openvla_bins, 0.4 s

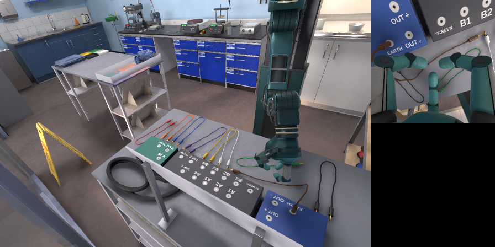R 297 164 637, 1 79 62, -5 -62 79, 23, tips 0 -20 136, 17 10 136, -17 10 136. Base. Camera 1503, -12 -79 -60

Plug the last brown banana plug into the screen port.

101 116 171 145 94 148 41 128 128 128 128 128 128 128 128 128 128 128 128
